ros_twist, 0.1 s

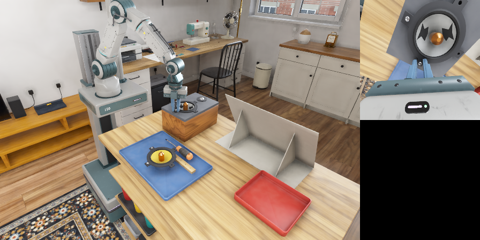R 528 175 157, 0 0 -100, 77 64 0, 15. Base. Camera 1314 -454 718, -65 54 -53, 64 77 0

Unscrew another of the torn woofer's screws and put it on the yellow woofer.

twist: {linear: {x: 0.000, y: 0.000, z: 0.000}, angular: {x: 0.00, y: 0.00, z: -2.11}}
gripper: {position: 0.015}
cmd_vel: {linear: {x: 0.000, y: 0.000}, angular: {z: 0.00}}
